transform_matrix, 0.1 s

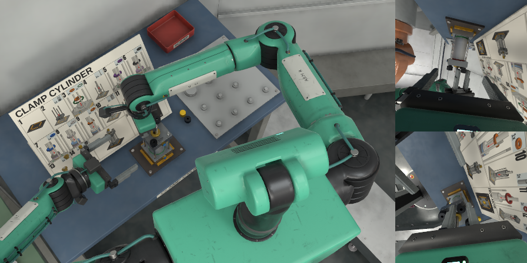R 501 48 149, 0 0 -100, 100 -3 0, 27. L 463 135 138, 26 -94 -21, 96 26 0, 110. Base. Camera -90 230 1436, 36 -22 -91, -46 -89 4
right matrix: 0.035 0.999 0.003 0.501 0.999 -0.035 0.004 0.048 0.004 0.003 -1.000 0.149; gripper: 0.027
left matrix: -0.054 0.965 0.257 0.463 0.198 0.263 -0.944 0.135 -0.979 0.000 -0.205 0.138; gripper: 0.110
base: 0.000 0.000 0.000

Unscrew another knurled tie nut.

right matrix: 0.505 0.863 0.002 0.501 0.863 -0.505 0.007 0.048 0.007 -0.002 -1.000 0.149
